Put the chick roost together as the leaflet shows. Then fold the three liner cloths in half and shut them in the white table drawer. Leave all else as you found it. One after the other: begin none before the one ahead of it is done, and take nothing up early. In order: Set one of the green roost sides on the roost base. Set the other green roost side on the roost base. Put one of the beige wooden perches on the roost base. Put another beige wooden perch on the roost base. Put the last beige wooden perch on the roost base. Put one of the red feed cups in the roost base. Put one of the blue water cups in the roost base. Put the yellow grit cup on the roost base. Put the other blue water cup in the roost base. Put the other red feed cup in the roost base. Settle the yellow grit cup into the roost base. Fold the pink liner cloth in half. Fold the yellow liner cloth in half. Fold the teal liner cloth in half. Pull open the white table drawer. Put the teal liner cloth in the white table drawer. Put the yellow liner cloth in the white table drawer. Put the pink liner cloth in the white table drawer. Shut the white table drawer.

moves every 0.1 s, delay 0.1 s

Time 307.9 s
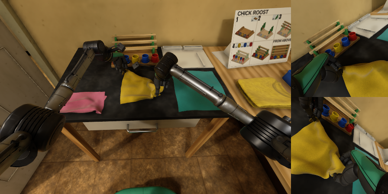C550 R518615355498599488512512599026t516525623i521566625m504567625r488565622l472567609e581577282 L475611386527596495481500402000t517453621i521440626m504447624r488449622l472447609e438572283 E497542

R500501500t501513497i500494498m500497499r500497500l500498500
Rt501515496i500491498m500495499r500495500l500495500
Rt500507499i500495500
Rt499498501i500500501r500497500l500497500
Rt500497501i500500501m500498500r500497500l500497500
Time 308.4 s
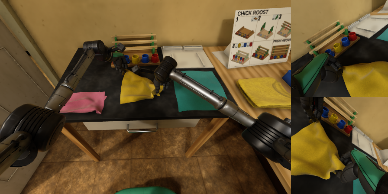C550 R518616355499600493513507599008t516538621i521559624m504563624r488561622l472564609e583578281 L475611386527596495481500402000t517453621i521440626m504447624r488449622l472447609e438572283 E497542

Rt501509497i499494498m500495499r500497500l500496500
Rt502520492i499488496m500493498
Rt502519492i499488496m500493498r500498500l500498500
Rt502515494r500498500l500498500
Rt502514494i500488496m500496499r500497500l500498500
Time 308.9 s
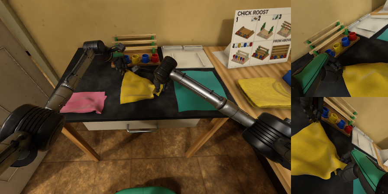C550 R518616355499600493513507599000t515544620i520557624m504557623r488557622l472559609e582578281 L475611386527596495481500402000t517453621i521440626m504447624r488449622l472447609e438572283 E497542

Rt503515493i500487495m500495499r500497500l500497500
Rt503516493i500486495r500497500
Ri499486495m500495499l500498500
Rt502517493m501495499r500498500l500498500
Rt502517492i498484494m501494498r500498500l500498500
Rt502518492r500498500l501498500
Rm500493497r500498500l501498500
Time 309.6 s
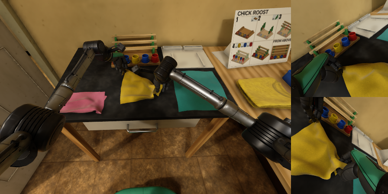C550 R518616355499600493513507599000t516544621i521557625m504555624r488552622l472554609e582578281 L475611386527596495481500402000t517453621i521440626m504447624r488449622l472447609e438572283 E497542

Rt503519491i499483493
Rr500498500
Rl500499500
Rm501493497
R500499500t502519491i497483493
R500495502501499500500 L500496498
R501489504501497500500t502520491l500499500 L500493497500499501500
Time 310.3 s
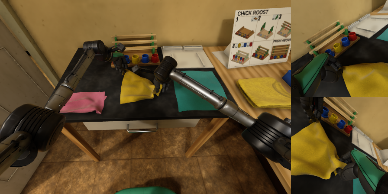C550 R518616355499600493513507599000t516544621i522556625m504554624r488549622l473552609e582578281 L475611386527596495481500402000t517453621i521440626m504447624r488449622l472447609e438572283 E497542

R502482506501496499500m500493497 L500489495501499503500
R503478508501495499500i498482493 L500486494501499504500
R503475509502494500500t502520490r500499500 L501484493500499504500
R503475510502494500500 L501483494500498504500
R503475511502495500500t502521490m501492497l500499500 L501483493501498504500e491497500
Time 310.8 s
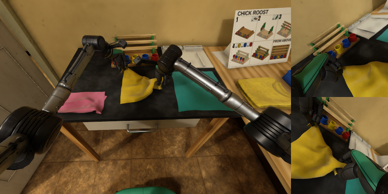C550 R519606359500600496504504600000t517544622i524556626m504553625r488549622l473551609e584575283 L475604383522598496483500402000t517453621i521440626m504447624r488449622l472447609e436573282 E497542

R503476511501495500500 L501484492501499504500e489496500
R504476511501495500500i495482492r500499500 L500484491500499504500
R504476511501496500500m500492496l500499500 L500485490500499504500
R504476512502496500500t502521489i498481492 L501485490501499505500
R503477511502496500500e501487507 L501486489501499505500
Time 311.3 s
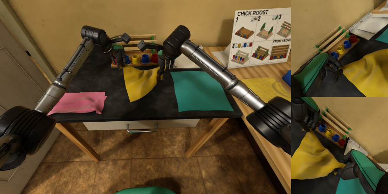C550 R521594365500600498496502600000t516544622i517556626m504552625r488548622l472550609e584569287 L475596379514599498485500401000t517453621i521440626m504447624r488449622l472447609e432573281 E497542

R503477512501496500500t502522489i501480492 L500486489500499505500
R503477512501496501500 L499487490500499505500
R502481510501496501500 L500488492500499504500
R502486506r500499500 L500491494500499503500
R501493503501499500500 L501495496
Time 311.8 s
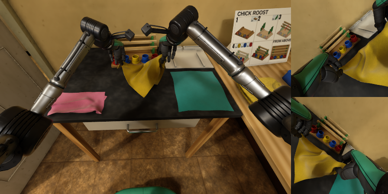C550 R522583371500600500489500599000t519545622i525555626m504550624r488548622l472549609e583563290 L474590374506600500487500401000t517453620i521440626m504447624r488449622l472447609e430573281 E497542

hold
hold
hold
L500499500
hold
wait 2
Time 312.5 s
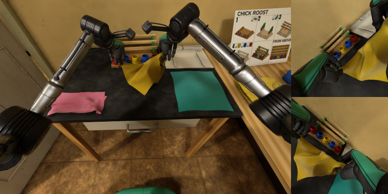C550 R523582372500600501488499599000t519545622i525555626m504550624r488547622l472549609e583563290 L475589374505600499488500401000t517453620i521440626m504447624r488449622l472447609e430572281 E497542

hold
R500496500 L499495501
R501492500 L498489503
R501487501 L497482504
R502485501499499500500 L496479505
R502483501 L496477506
R503484501 L496477506
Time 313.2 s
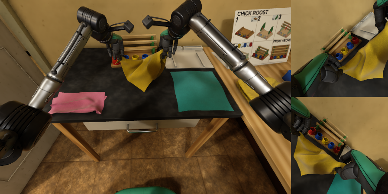C550 R523578372500600500488500599000t519545622i525555626m504550624r488547622l472549609e583561291 L473583375505600499488500401000t517453620i521440626m504447624r488449622l472447609e430569283 E497542

R502487501 L497480504
R502490500 L498485503
L499491502
R500498500
hold
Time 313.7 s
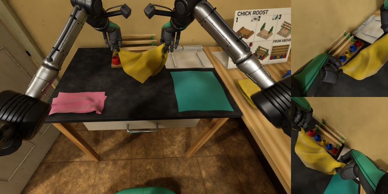C550 R524572372500600500488500599000t519545622i525555626m504550624r488547622l472549609e582558293 L472575378505600499488500401000t517453620i521440626m504447624r488449622l472447609e431564286 E497542

R500499500
hold
hold
hold
hold
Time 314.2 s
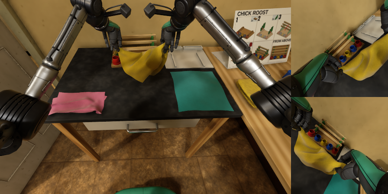C550 R524572372500600500488500599000t519545622i525555626m504550624r488547622l472549609e582558293 L472575378505600499488500401000t517453620i521440626m504447624r488449622l472447609e431564286 E497542

hold
R500508510 L500509508
R500517519501500500500 L499519517
R499523519503499500500 L499524517502500500500
R498523510506498500500 L499524510504500500500
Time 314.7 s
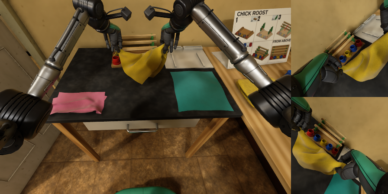C550 R524575376500600500488500599000t519545622i525555626m504550624r488547622l472549609e581558293 L472578381505600499488500401000t517453620i521440626m504447624r488449622l472447609e433564287 E497542

R497526492508497500500 L498526498505500501500
R497529475508496500500e524522480 L497528488505499501500
R496533462508496500500 L498531479505500500500
R495534456507496500500 L499532475505500500500
R494534454507496500500 L499532474505500500500
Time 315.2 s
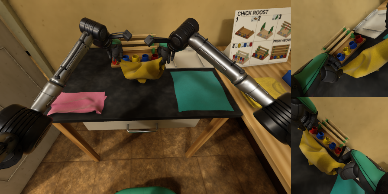C550 R523589371500599512482488598000t519545622i525555626m504550624r488547622l472549609e588568286 L471592380504600507488507401000t517453620i521440626m504447624r488449622l472447609e429573280 E497542

R495533454507496500500 L499530475505500500500
R496532454507497500500 L499528476505500500500
R496529456507497499500e519512471 L499525477505500500500
R496525461507496499500e516508475 L500521480504500500500
R497520470506496499500e513506479 L501515484504500500500
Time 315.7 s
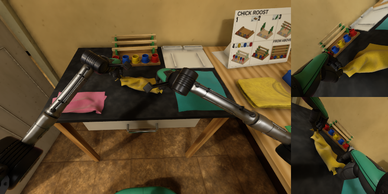C550 R520606348499597525476475594000t518545622i525555626m504550624r488547622l472549609e600577269 L470607367504599516488517402000t517452620i521440626m504447624r488449622l472447609e422586266 E497542

R498513482e507504487 L501509491
hold
R500500500500500500500
hold
hold
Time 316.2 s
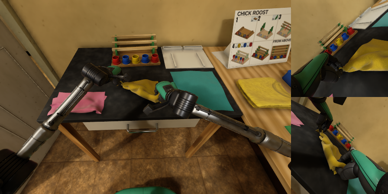C550 R519611340499595531473470591000t518545622i525555626m504550624r488547622l472549609e603579264 L471612363504598520488520403000t517452620i521440626m504447624r488449622l472447609e420589260 E497542

hold
R500498500
R500497500t499511495i496491496m500503499r499508501l498507502
R500497500t497486502i497510500m500518502r498524503l497522503
Rt497467503i497529500m500529502r499532501l499531501
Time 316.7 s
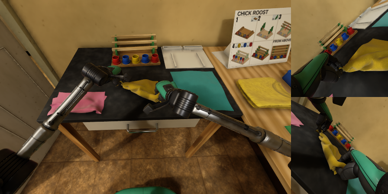C550 R519611340499595531473470591000t517545622i523556626m504553624r487551623l471553611e603579264 L471612363504598520488520403000t517452620i521440626m504447624r488449622l472447609e420589261 E497542

Rt498463503i499525500m500530501r500529499l502528498
Ri499518499m500518499r502517497l503517497
Rt500490499i500507499m500508499r501508498l502509498
hold
hold
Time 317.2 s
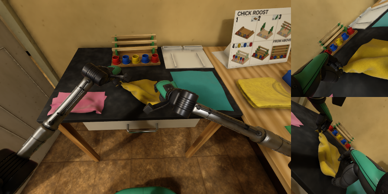C550 R520611340499595531473470591062t515508625i521584626m504585625r488585622l472587609e603579264 L471612363504598520488520403000t517452620i521440626m504447624r488449622l472447609e420589261 E497542

R500497498
R501493497
R503489495
R504486495
R505480500496502500500
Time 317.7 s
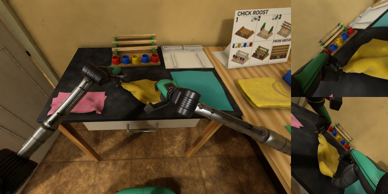C550 R520607338499595531473470591062t515508624i521585626m504585625r487586622l472588609e604578264 L471612363504598520488520403000t517452620i521440626m504447624r488449622l472447609e420589261 E497542

R505476506491503501500
R505476509490503501500
R504480509491503500500
R502488506495502500500
R501494502498501500500
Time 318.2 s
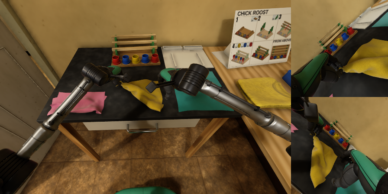C550 R523597341499598518478482596062t515508624i521585626m504585625r487586622l472588609e603574269 L471612363504598520488520403000t517452620i521440626m504447624r488449622l472447609e420589260 E497542

hold
hold
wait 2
R499501500
hold
hold
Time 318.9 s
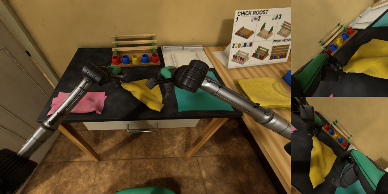C550 R523597341499598517478483596062t515508624i521585626m504585625r487586622l472588609e602574270 L471612363504598520488520403000t517452620i521440626m504447624r488449622l472447609e420589261 E497542

hold
R498502506499500500500t500504500i500496500m500496500r500497500l500496500 L500499500499500499500
R496504513497501500500t500508500i500497500m500498500 L499499500498500498500
R494507521495502500500t500503500i500499500m500498500r500498500l500499500 L499500501497501497500
R493509526494503500500t500505500i500497500m500498500r500499500l500499500 L498500501496501496500
R492510529494503500500t500498500i500499500m500499500l500499500e479498518 L499499501495500496500
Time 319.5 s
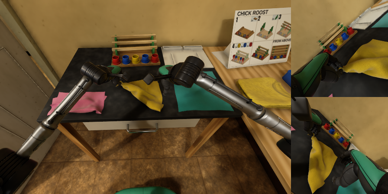C550 R521599346499599513479487597054t515513624i521583626m504583625r487583622l472585609e598575273 L471612363507598517488518402000t517452620i521440626m504447624r488449622l472447609e420589261 E497542

R492510529494503500500l500499500e479497518 L499499501494500495500
R492511528495502500500e478497517 L500500501494501495500e498495506
R492513526495502500500 L499500501495501496500
R493517523 L499499501495501496500
R495522518499501501500 L499500500495501495500
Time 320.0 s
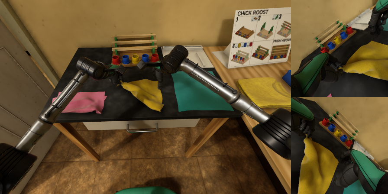C550 R517605360500600502484498599055t515512624i521581626m504582625r487583622l472584609e587574282 L470611363514599508488510401000t517452620i521440626m504447624r488449622l472447609e420587263 E497542

R497521513 L500499500496500496500
R498516509 L500499500497500498500
R498508504 L500499500498500499500
L500500500
hold
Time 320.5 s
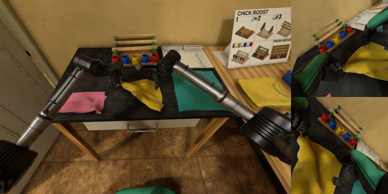C550 R515613366499600501484499599055t515512624i521582626m504582625r487583622l472584609e581575283 L470611363520598501487504401000t517452620i521440626m504447624r488449622l472447609e420586265 E497542

hold
R501501500
R501505500
R501509500
R500511500501500499500
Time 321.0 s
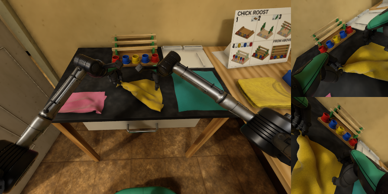C550 R515615366499600501484499599055t515512624i521582626m504582625r487583622l472584609e582576283 L470612363520598501488503401000t517452620i521440626m504447624r488449622l472447609e420586265 E497542

R500511500
R500509500
hold
R501506499
R501505500t501501501
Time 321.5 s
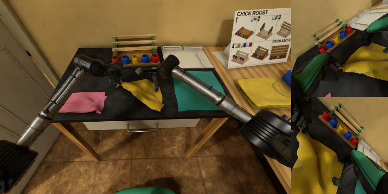C550 R515617367500600502484498599055t514511624i521582626m504582625r487583622l472584609e581577283 L470611364520598501488504401000t517452620i521440626m504447624r488449622l472447609e420586266 E497542

R501504500
hold
hold
Rt500505500i500494500m500494500r500494500l500495500
R501504499t500511500i500489500m500489500r500489500l500489500
Ri500488500m500488500r500488500l500489500
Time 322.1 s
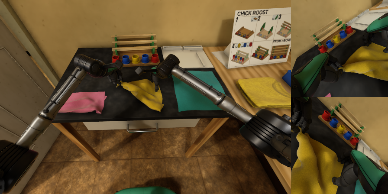C550 R515617367500600502484498599052t515512625i521578626m504579625r487579622l472581609e581577283 L470611363520598501488504401000t517452620i521440626m504447624r488449622l472447609e420586265 E497542

R501503500t500507500i500494500m500495500r500495500l500496500
Rt501502500r500494500l500495500
Rt501514498i500494499m500497499r500494500l500494500
Rt502526495i499487497m500493498r500494500l500493500
Rt503534491i499484495m500491497r500496500
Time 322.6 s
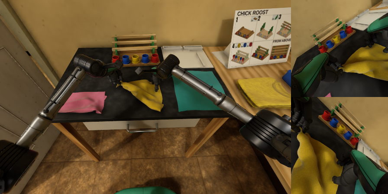C550 R515617366500600501484499599035t515518625i521567625m504569625r487567622l472569609e581577283 L470611363520598501488504401000t517452620i521440626m504447624r488449622l472447609e420586265 E497542

Rt502526492i499487496m500491498r500495500l500495500
Rt499489504i501511503m500504502r500504500l500504500
Rt498480506i501515504m500508503
Rt499485505i501509503m500501503r500495500l500494500
R500502500i500502501m500497501r500495500l500494500
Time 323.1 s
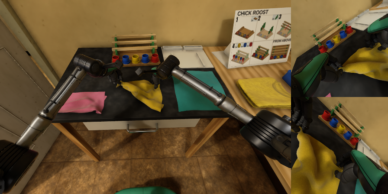C550 R515617367500600502484498599021t515530624i521567625m504567625r487567622l472569609e581577283 L470611363520598501488504401000t517452620i521440626m504447624r488449622l472447609e420586265 E497542

Rt500497501i500499500m500495500r500494500l501494500
R500504499t500498500m500493499r500494500l501493500
Rm500494499
Rm500494500r500494500l500494499
Rm500495500r500494500l500494499
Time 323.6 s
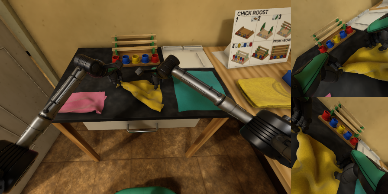C550 R515617367500600502484498599019t515529624i521567626m504559625r487556622l472556610e581577283 L470612363520598501488504401000t517452620i521440626m504447624r488449622l472447609e420586265 E497542

R500503499m500495500r500494500l500494500
Rt500503500i500497499m500498499r500502499l500502500
Rt501515497i500491498m500496498r500503499l500505500
Rt502526491i499486495m500493496
R501503500t503529488i499485495m500492496l500502500
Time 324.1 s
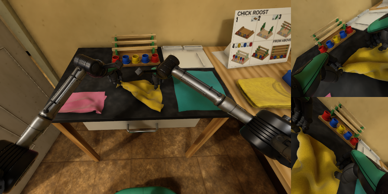C550 R515617366500600502484498599009t515533623i521560624m504555624r487555621l472556609e581577283 L470611363520598501488504401000t517452620i521440626m504447624r488449622l472447609e420586265 E497542

Rt503520492m501493498r500498500l500499500
hold
Rt503518492i500490497m501493498r500498500l500498500
Rt502519491i500488496m500492497r500498500l500498500
Rm500491497r500498500
R500501500r500498500l501498500 L500499500
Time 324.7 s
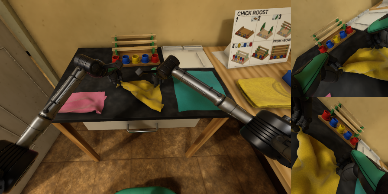C550 R515618367500600502484498599000t516542621i521556624m504553624r487552622l472554609e581577283 L470611363520598501488504401000t517452620i521440626m504447624r488449622l472447609e420586265 E497542

R500498499t503520491i499488496m500491497r500498500 L500497500500500501500
R501495499499499501500 L501493500500500502500
R501490499t503521491m500490496l500499500 L501490500500500503500
R502486500499499501500t503522490i500487495m501490496r500498500l500498500 L502488500499500503500
R501485500499499501500 L502487500499500504500
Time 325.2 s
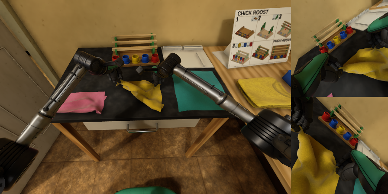C550 R516615366499600502483498599000t516542622i520556624m503551625r487550622l473552609e582576282 L471609363517599501488503401000t517452620i521440626m504447624r488449622l472447609e420585266 E497542

R502485500499498501500t502523490i499486495m502490496l500498500 L501485500499500504500
R502484499r500499500 L501479499500500503500
R502480499499499501500t502523489i498486494m501490495r500499500l500499500 L502474498500500502500
R502473498t502523489i499484494r500498500l500499500 L502471498500500502500
R503467497500499500500 L502470498
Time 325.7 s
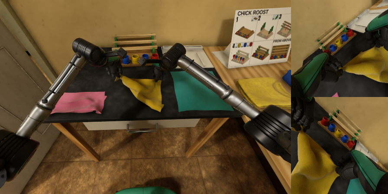C550 R517606366498600500481500598000t517543623i520556625m505550626r487548622l472550609e583574284 L471599363512599500488502401000t517452620i521440626m504447624r488449622l472447609e421582270 E497542

R503465497500499500500 L502470497500500502500
R502465497t502524488i499484493m500489495 L502471497
R502466497499499500500 L502470498500500502500
R503465497e503485507 L502470498499500502500
R503465497499499501500t502525488i499484493 L503470498499500502500
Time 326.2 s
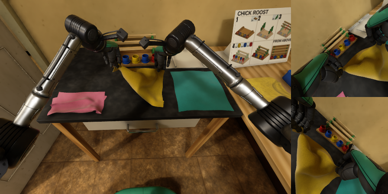C550 R518589364498600500480500598000t516542623i521556625m502548626r487546622l472549609e585569287 L472583362509600500488501401000t517452620i521440626m504447624r488449622l472447609e422576275 E497542

R504465497 L503471498500500502500
R503466497 L502471497500500502500
R503465497500499500500 L501471497500500502500
R503465496i500483493 L501471498500500502500
R503467496 L502474498
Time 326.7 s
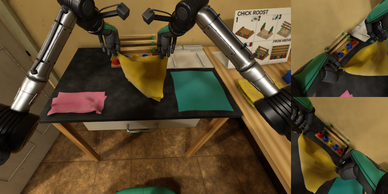C550 R520571363497600499479500598000t516542623i520556625m502549626r487546622l472549609e585562290 L473569361505600500488500401000t517452620i521440626m504447624r488449622l472447609e424569281 E497542

R502474497499499500500 L502479498499500502500
R502483499m503490495 L502485499
R501492500
R500497500
hold
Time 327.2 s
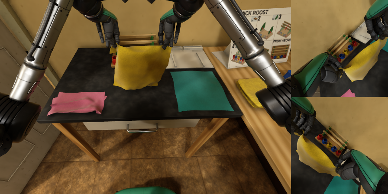C550 R520561362497600498478501597000t516543623i524554625m502549626r487546622l472549609e584557292 L474561360503600499488499401000t517452620i521440626m504447624r488449622l472447609e426564285 E497542

hold
R501497490 L500499489501500500500
R502494481501500500500 L501499479
R502492476 L501500474
R502492476 L502499474
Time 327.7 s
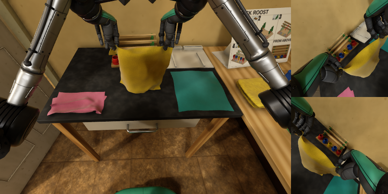C550 R521560357497600499478500597000t516543623i524554625m502549626r487546622l472549609e586557291 L474561355503600500488501401000t517452620i521440626m504447624r488449622l472447609e425566283 E497542

R502493476500500500500 L501500475
R502493476e510498496 L501500476
R502495474 L501501474e488504493
R502498471 L502502471e480498492
R501499469 L502502469e474493491
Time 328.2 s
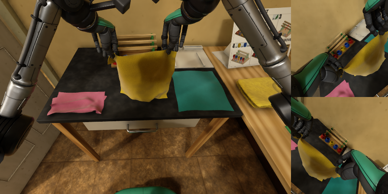C550 R522557344497600500478499597000t516543623i524554625m502549626r487546622l472549609e591557289 L475561342503600500488501401000t517452620i521440626m504447624r488449622l472447609e421570279 E497542

R501500469e516495492 L501502469e473489491
R501499470e519489493 L501503469e473487491
R502500472e519486493 L501503471e475486491
R501502479e513492494 L501504479e481489493
R500504487 L501505487e487493494
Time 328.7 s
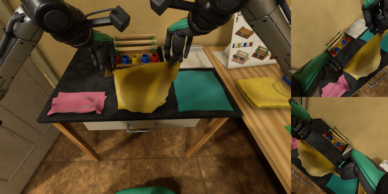C550 R523557329497600500478499597000t516543623i524554625m502549626r487546622l472549609e598555285 L475563326503600501488501401000t517452620i521440626m504447624r488449622l472447609e408564275 E497542

R500505492 L500506492e491496495
R500507495 L500507495e492497495
R500512502 L500512501e494501495
R500518509 L500517508
R500521515 L499520513
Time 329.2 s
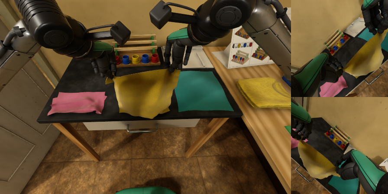C550 R523561327497600500478500597000t516543623i524554625m502549626r487546622l472549609e601556283 L476567324503600500488500401000t517452620i521440626m504447624r488449622l472447609e403562272 E497542

R499521517 L499520515
R499523521 L499522519
R498524525 L499522523
R498526527 L499523525
R499526528 L499523525
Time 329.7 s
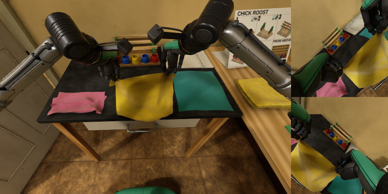C550 R522573338497600499477500597000t516543623i524554625m502549626r487546622l472549609e600560282 L475578334503600499488500401000t517452620i521440626m504447624r488449622l472447609e403566270 E497542

R499526528e492513499 L498523525e507511499
R499526528 L499523524
R499526528 L499523525
R500526529 L499522525
R499526529 L499522524
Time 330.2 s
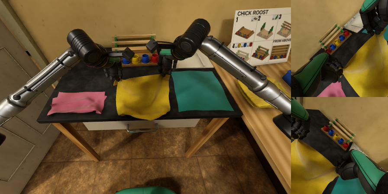C550 R522587352497600499477500597000t516543623i524554625m502549626r487546622l472549609e596565282 L474591347503600499488500401000t517452620i521440626m504447624r488449622l472447609e407570271 E497542

R499526528 L499522524
R499526528 L499522524
R499525528 L499522524
R498525528 L499522524
R499525528 L499523525
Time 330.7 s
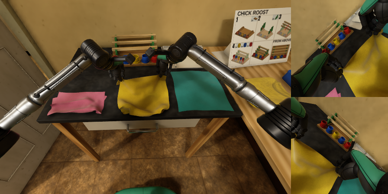C550 R521601367497600499477501597000t516543623i524554625m502549626r487546622l472549609e589568285 L474602359503600499488499401000t517452620i521440626m504447624r488449622l472447609e413572273 E497542

R499524528 L499523525
R499523527 L499522524
R499518521 L499517518
R499513514 L499512512
R499510510 L500508509
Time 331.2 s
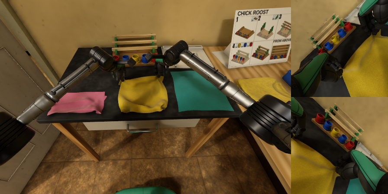C550 R520612379497600499477501597000t516543623i524554625m502549626r487546622l472549609e580569288 L473613370503600499488499401000t517452620i521440626m504447624r488449622l472447609e420573276 E497542

R500509509 L500508508
R500507505 L501505505
hold
R500500500
hold
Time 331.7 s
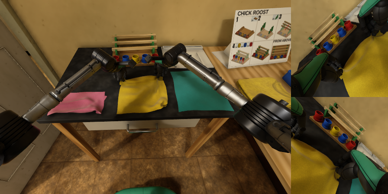C550 R520616382497600499477500597000t516543623i524554625m502549626r487546622l472549609e576569289 L473616373503600500488500401000t517452620i521440626m504447624r488449622l472447609e422573278 E497542

R500499500
hold
hold
R499498500
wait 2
R500500500
